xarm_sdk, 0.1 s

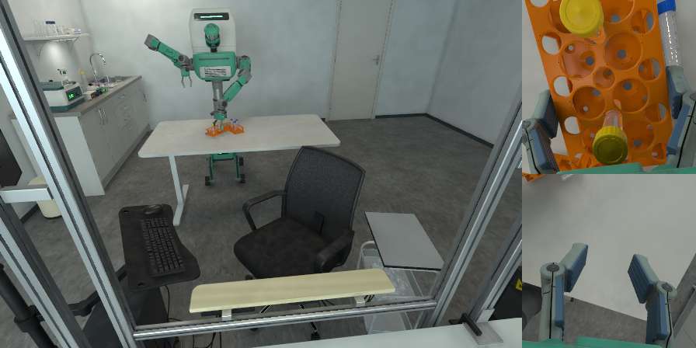R 450 -231 1135, 31 6 -95, 17 -98 -1, 44. L 629 1 800, 27 -26 -93, -70 -72 0, 97. Base. Camera 2922 170 1607, -87 8 -49, 10 100 -2
right.set_servo_cartesian([449.5, -230.7, 1135.3, -179.7, -18.3, 10.0])
right.set_gripper_position(323)
left.set_servo_cartesian([629.5, 1.2, 800.3, 180.0, -21.8, -44.1])
left.set_gripper_position(714)
base.move(0.0, 0.0, 0.0)

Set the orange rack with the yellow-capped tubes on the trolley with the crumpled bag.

right.set_servo_cartesian([449.0, -230.7, 1135.5, -179.7, -18.3, 10.0])
left.set_servo_cartesian([629.0, 0.4, 841.5, 179.9, -21.6, -44.1])
left.set_gripper_position(643)
base.move(0.1, -0.1, 0.0)
